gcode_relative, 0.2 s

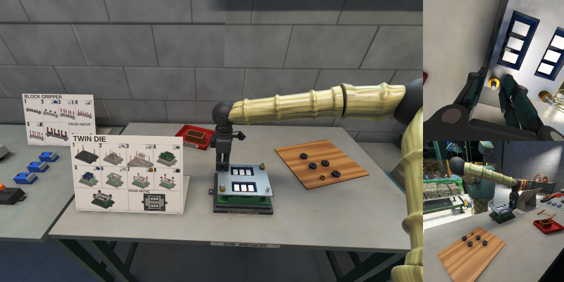R 676 -53 121, 0 0 -100, -100 5 0, 36. Base. Camera 137 -2 660, 79 -1 -62, -1 -100 0

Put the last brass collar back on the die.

G91 G1 X0.3 Y-2.2 Z22.5
